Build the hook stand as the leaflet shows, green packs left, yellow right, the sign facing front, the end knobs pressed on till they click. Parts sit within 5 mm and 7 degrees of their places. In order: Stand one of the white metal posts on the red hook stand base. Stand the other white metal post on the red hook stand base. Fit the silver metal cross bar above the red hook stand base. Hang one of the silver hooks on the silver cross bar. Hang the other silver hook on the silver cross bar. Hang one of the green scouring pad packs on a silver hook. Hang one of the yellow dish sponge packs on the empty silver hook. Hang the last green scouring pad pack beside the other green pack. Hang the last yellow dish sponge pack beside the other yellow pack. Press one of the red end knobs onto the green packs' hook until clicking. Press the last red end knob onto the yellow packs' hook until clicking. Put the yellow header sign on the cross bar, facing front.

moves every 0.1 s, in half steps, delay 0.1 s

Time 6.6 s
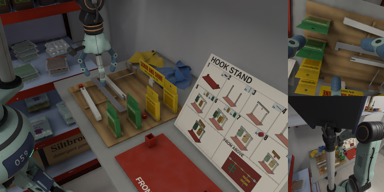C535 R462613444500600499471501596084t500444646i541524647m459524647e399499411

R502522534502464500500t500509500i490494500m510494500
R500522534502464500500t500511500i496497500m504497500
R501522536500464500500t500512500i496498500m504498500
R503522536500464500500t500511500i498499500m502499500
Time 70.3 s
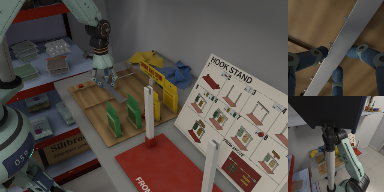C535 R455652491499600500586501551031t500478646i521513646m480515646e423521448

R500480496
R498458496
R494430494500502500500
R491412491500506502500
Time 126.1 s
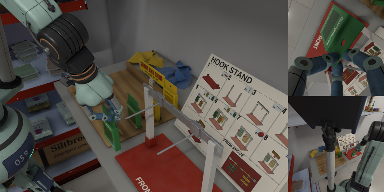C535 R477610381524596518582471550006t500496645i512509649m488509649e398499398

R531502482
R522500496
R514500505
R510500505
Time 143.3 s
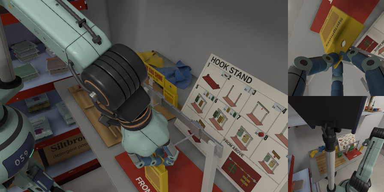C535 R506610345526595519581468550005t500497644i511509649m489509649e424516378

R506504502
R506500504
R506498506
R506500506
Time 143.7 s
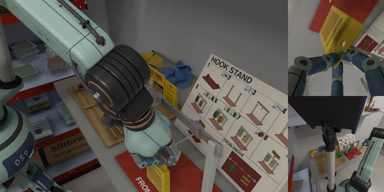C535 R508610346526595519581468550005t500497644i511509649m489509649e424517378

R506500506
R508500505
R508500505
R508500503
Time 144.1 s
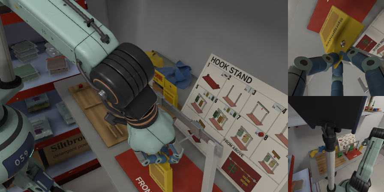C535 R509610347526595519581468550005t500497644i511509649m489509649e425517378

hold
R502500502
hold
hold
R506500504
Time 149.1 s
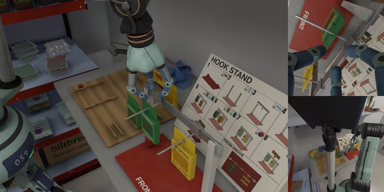C535 R503597393513599509584484551034t500475647i522513647m479513647e415506399

R458500589491500513500
R458500587493500513500
R458504587495500512500
R466522585495500510500
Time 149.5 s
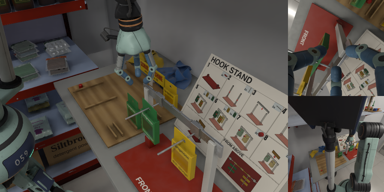C535 R492597414503600501586497551034t500475647i522513647m479513647e409502407

R478542582497500508500
R491560577
R501570568
R510582553
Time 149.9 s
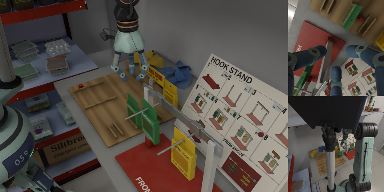C535 R489607429500600499586501551034t500475647i522513647m479513647e413504411

R513588539
R512574521
R506556506
R502540500
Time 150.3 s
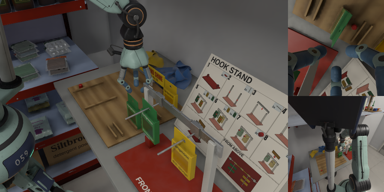C535 R492625436499600499586501551034t500475647i522513647m479513647e424511416

R500528498
R500518498
R500510498
R500504500
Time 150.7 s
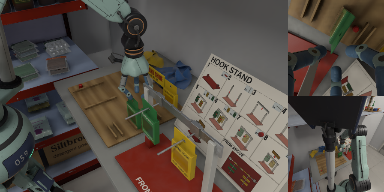C535 R492629435499600500586501551034t500475647i522513647m479513647e426512416

hold
hold
hold
R498514500
R498526502
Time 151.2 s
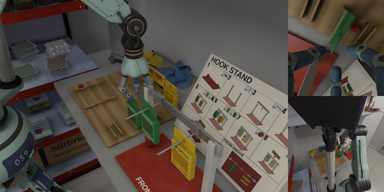C535 R492631436500600500586500551034t500475647i522513647m479513647e427513416

R498528500
R496524498
R496518498
R498512500
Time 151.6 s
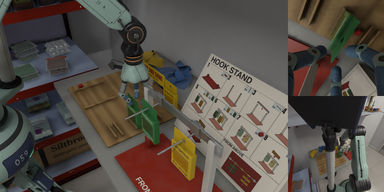C535 R491635435499600500586501551034t500475647i522513647m479513647e429514417

hold
R500502500
hold
hold
Rt500507501i495497500m505497501
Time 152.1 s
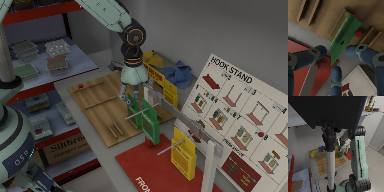C535 R491637435500600500586500551034t500475647i522513647m479513647e430515417

Ri495497501
Rt500507501
Rt500509499i495497501m504497501
Rt500510498i495497500m504497500
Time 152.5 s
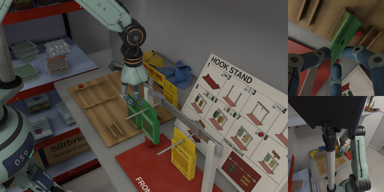C535 R491637435500600500586500551022t500483648i517510648m483510648e430515417

Rt500511497i494496500m505497500
Ri493496499m507496499
Rt500506498i493495498m507496499
Rt500508496i492494496m507495497
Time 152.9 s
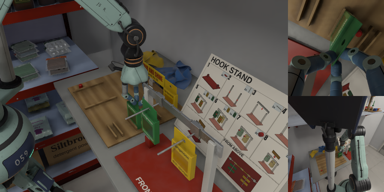C535 R491637435500600500586500551007t500492646i511508649m488508649e430515417

Rt500510496i494495497m506494497
Rt500511495i496495498m504495498
Rt500512494i497495498m503495498
Rt500512493i498494498m502494498
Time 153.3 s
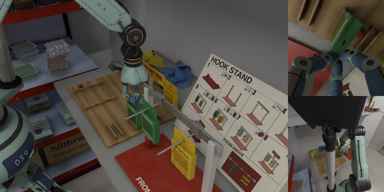C535 R491637435500600500586500551004t500494646i510508649m490508649e430515417

Rt500512492i498494498
hold
R500498500
R500496498
R500492498
R500488500
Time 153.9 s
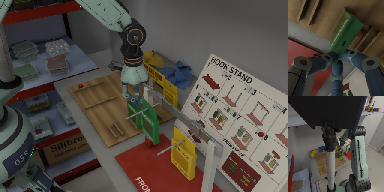C535 R491636435500600500586500551004t500495645i510509649m490509649e429515417

R500486500
R500484500
R500482500
R500480500
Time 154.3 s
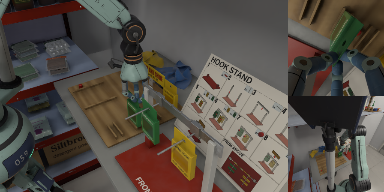C535 R491633435500600500586500551004t500495645i510509649m490509649e428514417

R500478498
R500480500
R500484500
R500490500
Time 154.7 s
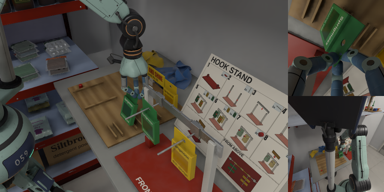C535 R491629435500600500586500551004t500496644i510509649m490509649e426512416

R502494500
hold
hold
hold
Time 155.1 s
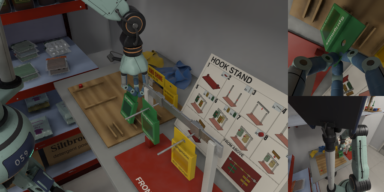C535 R491627435500600500586500551004t500496644i510509649m490509649e425511416

R491490493
R481478483500500498500
R468466466505500492500
R457462453509498485500
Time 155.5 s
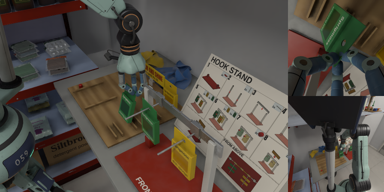C535 R488624433501600500586499551004t500496644i510509649m490509649e422510415

R452468447511498481500
R452476449511498481500
R452478451513498481500
R452476449513496479500
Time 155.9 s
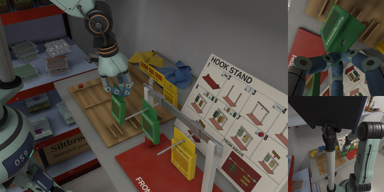C535 R477617421517598511583480552004t500496644i510509649m490509649e401499406

R455478437509498483500
R461482427507498487500
R472484422
R482484419500500498500
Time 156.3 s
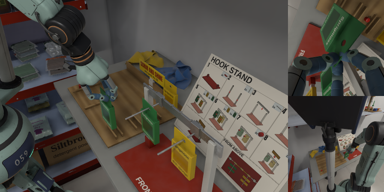C535 R470613408526595517580469551004t500496644i510509649m490509649e390496404

R494488420
R509490421
R527494424
R541498429
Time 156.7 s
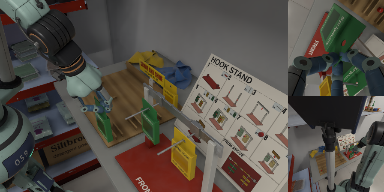C535 R471610389527595517580468551004t500496644i510509649m490509649e391497402

R547498431
R546498435
R541498457
R537500477
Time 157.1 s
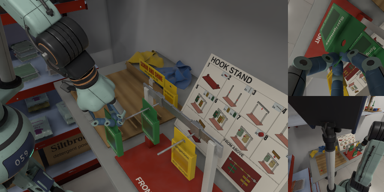C535 R480610376526595517580469551004t500496644i510509649m490509649e399499398

R528500494
R518502505
R513500507
R508500505
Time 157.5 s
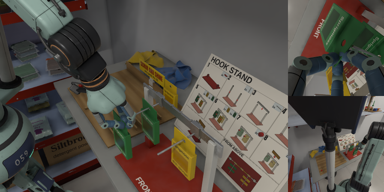C535 R485610375526595516580469551004t500496644i510509649m490509649e403501396

hold
hold
hold
R502498502
R506498504
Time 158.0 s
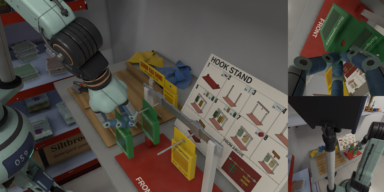C535 R486610376527595516580469551004t500496644i510509649m490509649e404501396

R508500505
R510500505
R510498505
R508498505
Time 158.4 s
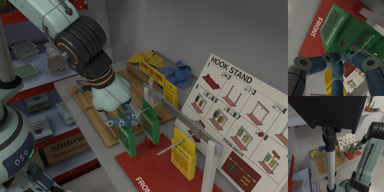C535 R488610377527595516580469551004t500496644i510509649m490509649e405501396

R509498507
R511498509
R515500511
R519500511
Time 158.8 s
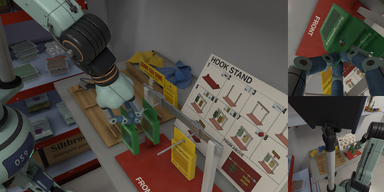C535 R490610379527595516580469551004t500496644i510509649m490509649e406502396

R521500513
R521500513
R519498513
R517498511
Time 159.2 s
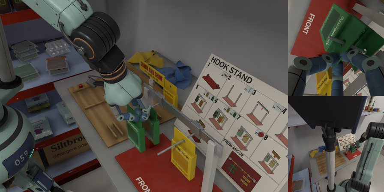C535 R495609382526595516580469551004t500496644i510509649m490509649e409503396

R513498509
R508500505
R504500502
R502500500
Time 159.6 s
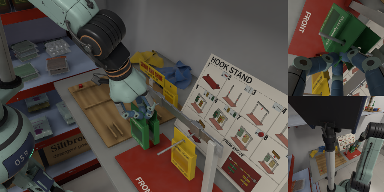C535 R497609383527595516580469551004t500496644i510509649m490509649e410504396

R502500500
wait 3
Rt500494499i505503500m495503500
hold
Rt500494500
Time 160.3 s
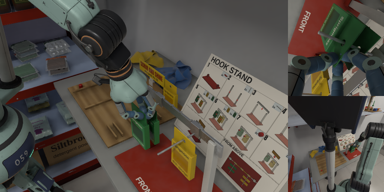C535 R497609383527595516580469551010t500492643i512510649m488511648e410504396

Rt500493500i505502500m495502500
Rt500491501i506501499m494501499
Rt500489502
Rt500488503i503500499m497500499
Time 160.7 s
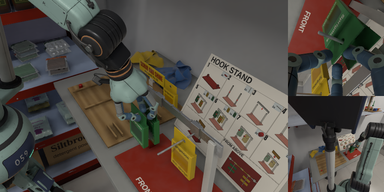C535 R497609383527595516580469551025t500482644i518512648m482512648e410504396

hold
hold
hold
Ri501500499
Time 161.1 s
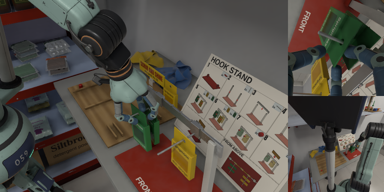C535 R497609383527595516580469551031t500474646i519512647m481512647e410504396

Rm500499499
hold
hold
R500488500t500501500i502501500m497501500
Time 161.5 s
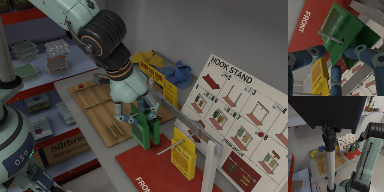C535 R497609383527595516580469551031t500474646i520512646m481511646e410504396

R500474500
R498460500
R496454504
R493462517
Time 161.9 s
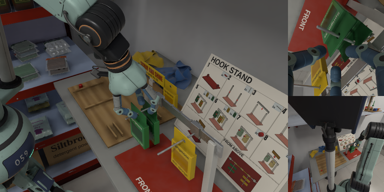C535 R497603383527595516580469551034t500475646i522513646m478512647e408502397

R488478535500500502500
R485486565497500508500
R484490589491500515500
R489494601489502519500
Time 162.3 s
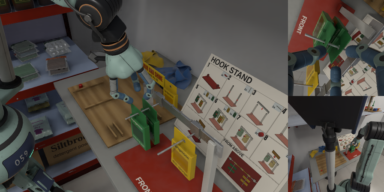C535 R494598393523596514581473552034t500475646i522513646m478512647e403500400

R493500601487504521500
R497502598488502523500
R501502600490502523500
R515512599491502519500
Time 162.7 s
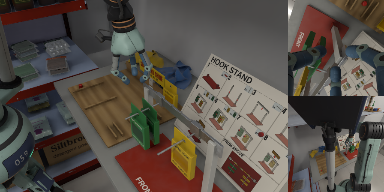C535 R492598415508600504585491552034t500475646i522513646m478512647e406501406

R534524592493502513500
R552536579
R561542566500500502500
R568544561
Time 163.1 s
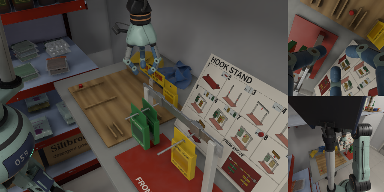C535 R500603434500600499586501551034t500475646i522513646m478512647e419508413

R574540561
R577538563
R573538563
R566548556
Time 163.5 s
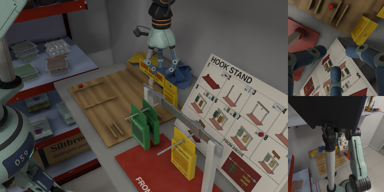C535 R515612447499600499586502551034t500475646i522513646m478512647e435521421

R555558544
R538558525
R523554512
R512540505
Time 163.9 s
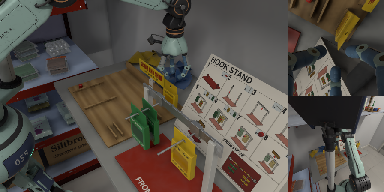C535 R526624456499600499586501551034t500475646i522513646m478512647e447536428

R508528503
R504518504
R502512502
R500506502
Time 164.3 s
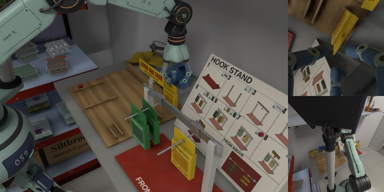C535 R527630457499600499586501551034t500475646i522513646m478512647e449540430

R500502500
hold
hold
R500514502
R500526504
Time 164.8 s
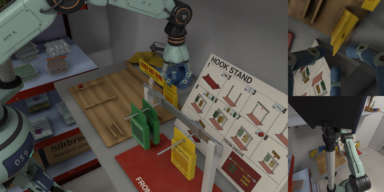C535 R527630457500600500586501551034t500475646i522513646m478512647e449540430

R502528502
R502524500
R500518498
R500512498
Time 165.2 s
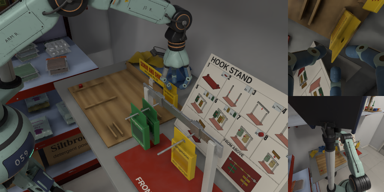C535 R527635457500600499586501551034t500475646i522513646m478512647e451543430

hold
hold
hold
Rt500506502i496497501m505498501
hold
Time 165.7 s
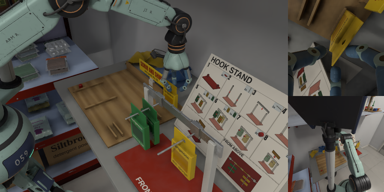C535 R527637457500600500586501551034t500475646i522513646m478512647e451543430

Rt500506501i495497501m505498501
Rt500510499i495497501m505497501
Rt500511498i495497501m505497501
Rt500511497i495497500m505497500
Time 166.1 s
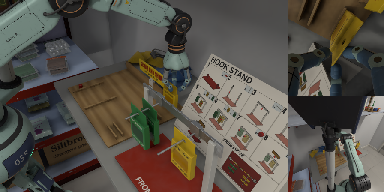C535 R527637457500600500586501551021t500483648i517510648m483510648e451543430

Rt500508498i494496499m507496499
Rt500505498i493496498m507496498
Rt500508497i493496498m508495497
Rt500509495i493495497m507495497
